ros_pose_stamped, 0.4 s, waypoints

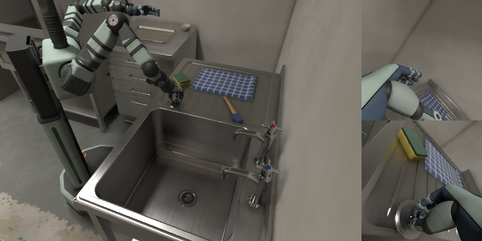R 486 -298 298, 1 0 -100, 95 32 1, 13, tips 12 23 106, 18 49 107, 3 49 106, -10 46 103. L 530 120 597, 26 -96 -6, -96 -26 5, 81, tips 13 10 103, 18 -89 104, 3 -89 105, -11 -90 102. Camera 128 -1158 995, 31 68 -66, 91 -41 0
right_pose: {position: {x: 0.4863, y: -0.2981, z: 0.2984}, orientation: {x: 0.582, y: 0.813, z: 0.001, w: 0.003}}
right_gripper: {position: 0.0131}
right_thumb: {thumb_x: 0.0123, thumb_y: 0.0230, thumb_z: 0.1058}
right_index: {index_x: 0.0179, index_y: 0.0485, index_z: 0.1065}
right_middle: {middle_x: 0.0035, middle_y: 0.0489, middle_z: 0.1060}
right_ring: {ring_x: -0.0104, ring_y: 0.0455, ring_z: 0.1025}
left_pose: {position: {x: 0.5305, y: 0.1196, z: 0.5966}, orientation: {x: 0.589, y: -0.427, z: 0.533, w: 0.432}}
left_gripper: {position: 0.0806}
left_thumb: {thumb_x: 0.0126, thumb_y: 0.0103, thumb_z: 0.1033}
left_index: {index_x: 0.0178, index_y: -0.0890, index_z: 0.1043}
left_middle: {middle_x: 0.0033, middle_y: -0.0895, middle_z: 0.1053}
left_ring: {ring_x: -0.0106, ring_y: -0.0901, ring_z: 0.1021}

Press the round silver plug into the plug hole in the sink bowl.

right_pose: {position: {x: 0.4873, y: -0.2986, z: 0.3064}, orientation: {x: 0.582, y: 0.813, z: 0.002, w: 0.004}}
right_gripper: {position: 0.0000}
right_thumb: {thumb_x: 0.0133, thumb_y: 0.0395, thumb_z: 0.1012}
right_index: {index_x: 0.0169, index_y: 0.0394, index_z: 0.1032}
right_middle: {middle_x: 0.0034, middle_y: 0.0464, middle_z: 0.1045}
right_ring: {ring_x: -0.0104, ring_y: 0.0419, ring_z: 0.1025}
left_pose: {position: {x: 0.5311, y: 0.1193, z: 0.5963}, orientation: {x: 0.589, y: -0.427, z: 0.533, w: 0.432}}
